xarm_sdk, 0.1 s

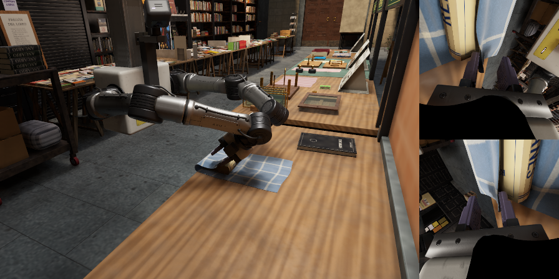R 549 -173 67, -73 -5 -68, 68 5 -73, 35. L 538 -9 66, -73 -5 -68, -68 -6 73, 34. Camera 949 -854 472, -50 77 -40, 85 53 -3
right.set_servo_cartesian([549.1, -172.7, 66.8, -133.1, 0.1, 93.9])
right.set_gripper_position(312)
left.set_servo_cartesian([538.3, -8.7, 65.9, 133.2, 0.2, -85.6])
left.set_gripper_position(308)

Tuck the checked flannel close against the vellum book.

right.set_servo_cartesian([546.7, -172.8, 70.6, -132.7, -0.2, 93.9])
right.set_gripper_position(383)
left.set_servo_cartesian([536.0, -8.1, 70.0, 133.1, 0.2, -85.6])
left.set_gripper_position(380)
